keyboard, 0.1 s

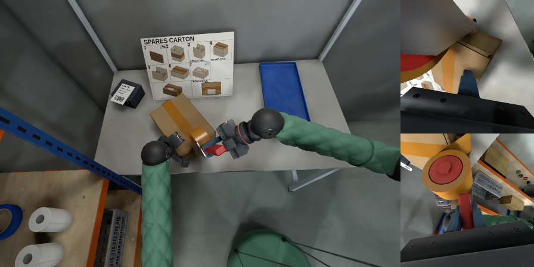R -8 609 236, -80 58 -14, 49 50 -71, 22. L -139 726 319, 14 82 55, -73 47 -50, 0. Base. Camera 845, -5 90 44, 100 6 0

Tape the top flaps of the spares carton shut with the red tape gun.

R> d9 f3 s13 i3 j2 x21
